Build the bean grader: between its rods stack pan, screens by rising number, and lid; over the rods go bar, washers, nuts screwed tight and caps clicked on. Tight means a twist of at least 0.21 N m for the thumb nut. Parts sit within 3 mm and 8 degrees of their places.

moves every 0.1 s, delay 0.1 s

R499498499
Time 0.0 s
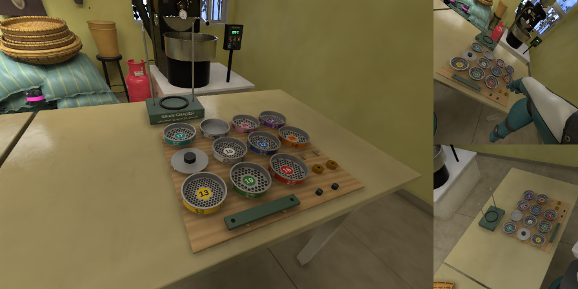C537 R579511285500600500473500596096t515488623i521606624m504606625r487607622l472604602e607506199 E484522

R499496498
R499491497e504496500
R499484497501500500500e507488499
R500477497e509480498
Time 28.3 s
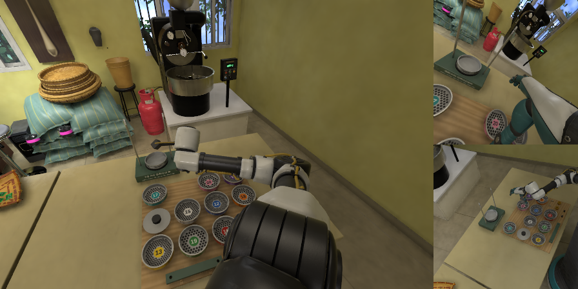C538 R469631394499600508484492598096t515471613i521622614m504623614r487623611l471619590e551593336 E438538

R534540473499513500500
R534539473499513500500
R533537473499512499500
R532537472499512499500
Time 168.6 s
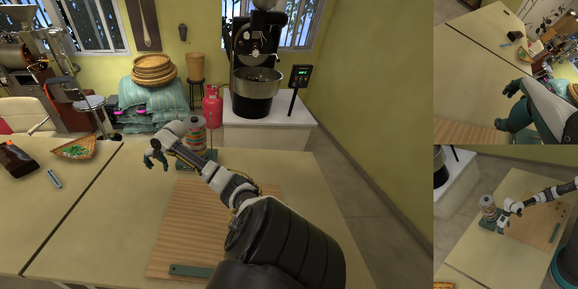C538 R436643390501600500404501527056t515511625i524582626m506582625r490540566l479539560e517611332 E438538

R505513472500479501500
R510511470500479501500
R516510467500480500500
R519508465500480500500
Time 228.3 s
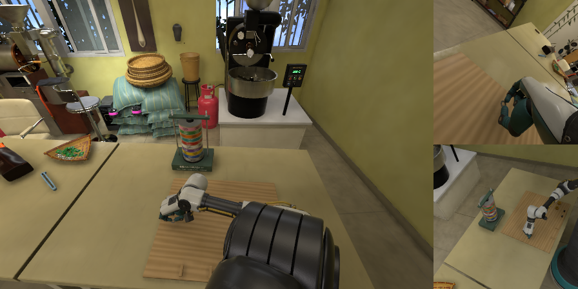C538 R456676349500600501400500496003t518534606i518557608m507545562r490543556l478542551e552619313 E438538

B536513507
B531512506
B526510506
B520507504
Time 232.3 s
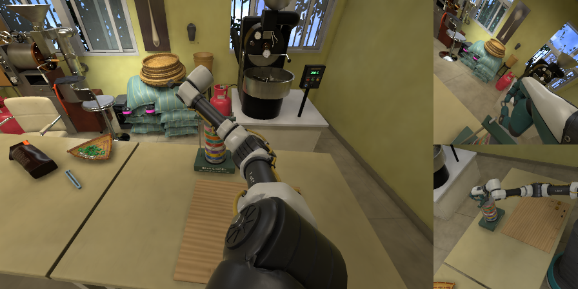C539 R476592446495595531484469594003t517534606i518557608m507545562r490543556l478542551e525587347 E438538

R500510499
hold
hold
hold
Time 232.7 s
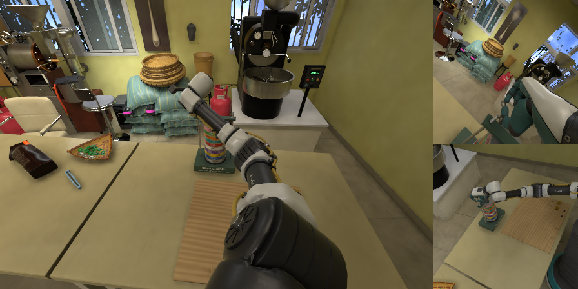C539 R476596446495594532484467593003t517534606i518557608m507545562r490543556l478542551e526588346 E438538

hold
hold
hold
R501498497
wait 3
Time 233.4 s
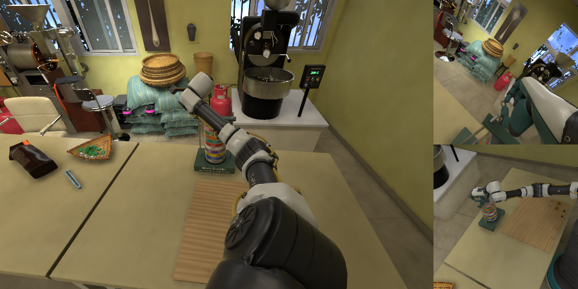C539 R476596446495594532484467593003t517534606i518557608m507545562r490543556l478542551e527588346 E438538

R503502495
R506506491
R507508490
R506508491
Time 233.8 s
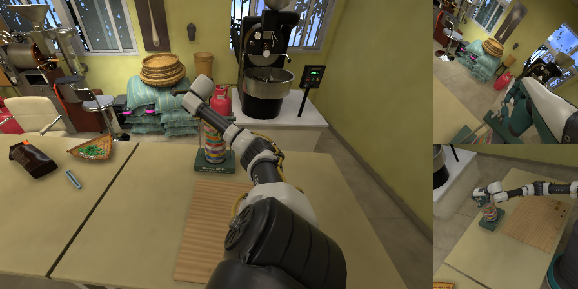C539 R478598444495594532484467593003t517534606i518557608m507545562r490543556l478542551e531588345 E438538

R503507494
R501506497499500500500
hold
hold
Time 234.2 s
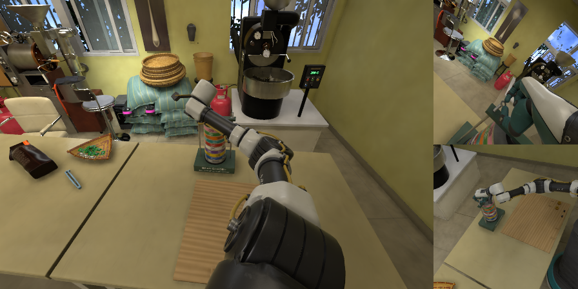C538 R479601443495595532484467593003t517534606i518557608m507545562r490543556l478542551e536586345 E438538

R500499498
hold
hold
R500499498
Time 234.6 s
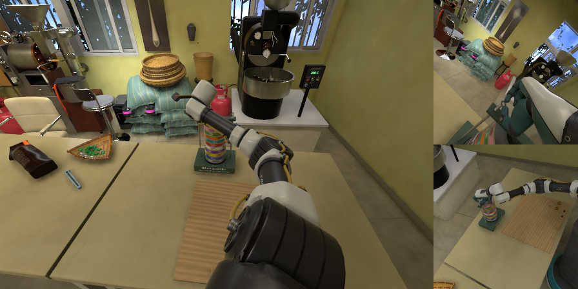C539 R479602443495595532484468593003t517534606i518557608m507545562r490543556l478542551e537586345 E438538

R500501498
R500502498
R500502499
hold
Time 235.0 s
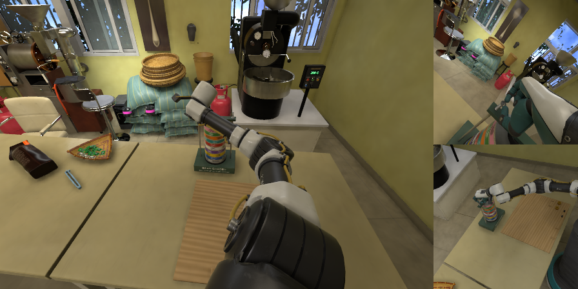C539 R479603443495595532484468593003t517534606i518557608m507545562r490543556l478542551e537586345 E438538

hold
R499500500
R499500501
R500500501498500499500
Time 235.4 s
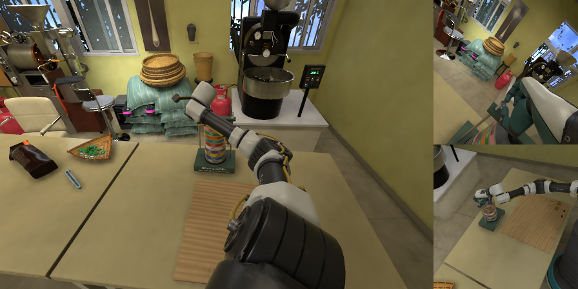C538 R479603443495595532484468593003t517534606i518557608m507545562r490543556l478542551e536587345 E438538

R500500501494500499500
R500500500488500498500
R500500500484500497500
R500499499481500496500
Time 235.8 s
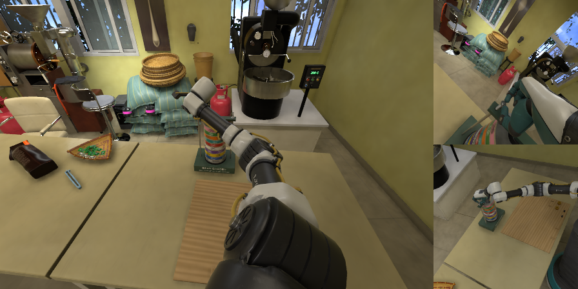C539 R479604444496597524484476596003t517534606i518557608m507545562r490543556l478542551e530588346 E438538

R500499499481500497500
R499499498488500498500
hold
hold
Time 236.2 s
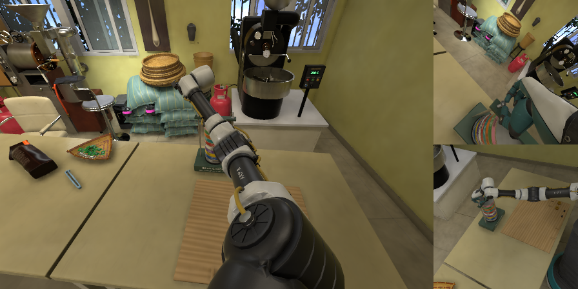C539 R479605443500600500483500599003t517534606i518557608m507545562r490543556l478542551e512584348 E438538

hold
R501497497500500500500
R500498497
R500501497
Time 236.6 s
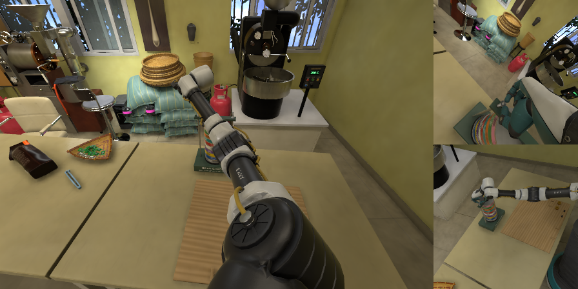C539 R479605443501600500483500599003t517534606i518557608m507545562r490543556l478542551e511584348 E438538

R501505497
R501508498
R501508498
R501508497
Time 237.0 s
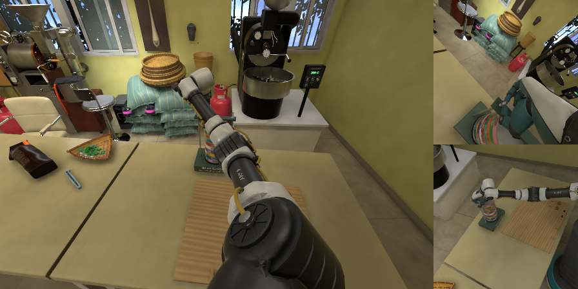C539 R479607443501600500483501599003t517534606i518557608m507545562r490543556l478542551e512585348 E438538

R501507497
hold
hold
hold
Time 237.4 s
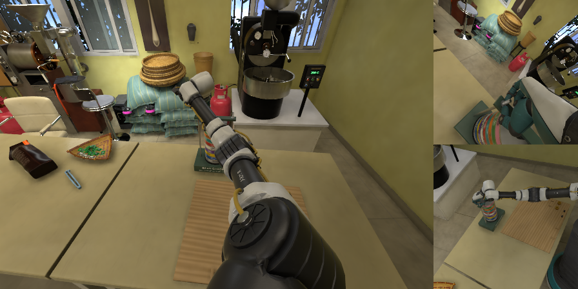C539 R479610443501600500483501599003t517534606i518558608m507545562r490543556l478542551e513586347 E438538

Ri501495498
Rt500501499i501498499
Rt500499500i500501500
R501496498t500496502i499503500
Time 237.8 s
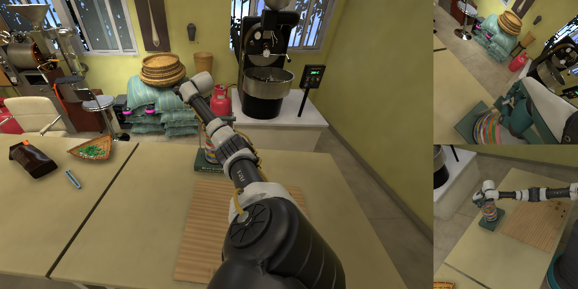C539 R479610443501600500483500599003t517534606i519558609m507545562r490543556l478542551e513586347 E438538

R500488498t500494502i499505500
R499476498t500493501i499510499m500499505r500498504l500498504
R496462494500499500500i499507499m500498507l500499503
R491455488500498500500t500498499m500499508r500498507l501498506
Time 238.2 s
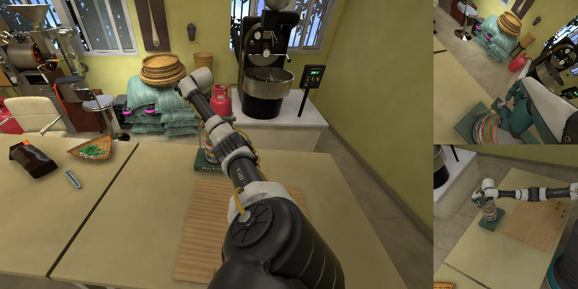C539 R479605443501600500483500599012t517528607i517565608m507545565r490542558l478541552e512585348 E438538

R483465474500497500500m500499507r500500504
R478484460500497500500r500500504l500500503
R479506453r500500502l500500502
R484522452500500500500m500500501r500500502l500500502
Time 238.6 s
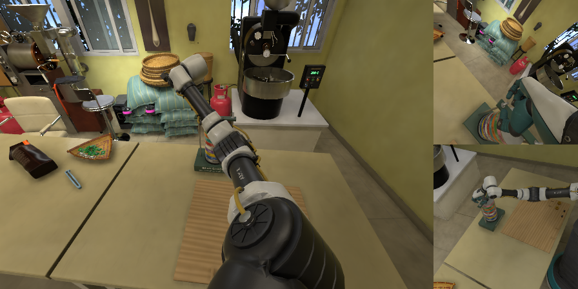C539 R472594432501600500480500598014t517526607i517567608m507543573r490541563l478540557e512584348 E438538

R489534453499502500500r500500502
R491539455499502500500
R492541456499502500500r500499501l501500501
R492542457499503500500m500500501
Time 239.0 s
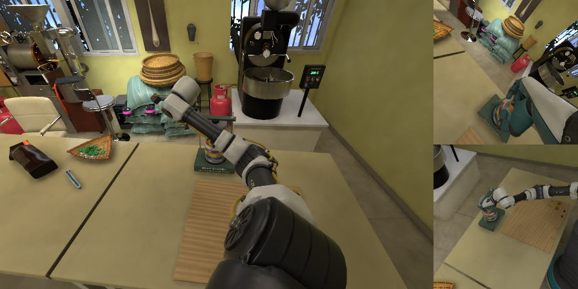C539 R467608414501600501482499598014t517527606i517567608m507543574r490541565l478539559e527592344 E438538

R494542457499503500500
R495542457499503501500
R499541456499503500500
R503540457499503500500
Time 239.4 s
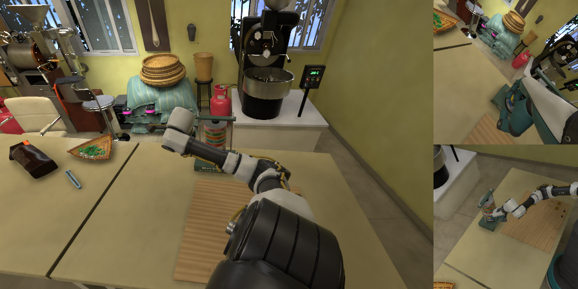C538 R465623400501600501485500599014t517527606i517567608m507543574r490540566l479539560e536600338 E438538

R508539456499504500500
R512538456500504500500
R518534456500504500500
R522532456500504500500
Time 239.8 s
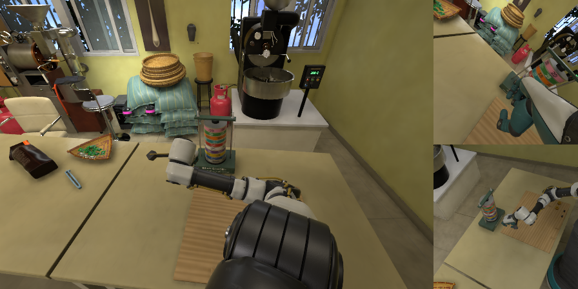C538 R469641381500600500491500600014t517527606i517567608m507543574r490540566l479539560e543610327 E438538

R527529457499505500500
R530527458499505500500
R533525459499505499500
R534524459500504499500
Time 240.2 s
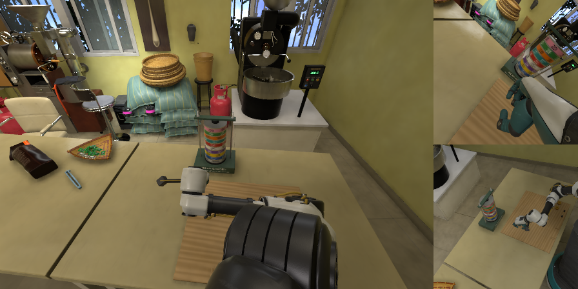C538 R480653364500600500498500600014t517527606i517567608m507543574r490540566l479539560e556611317 E438538

R535524459500504500500
R535524459500505500500
R534523461499505500500
R531522464499504499500
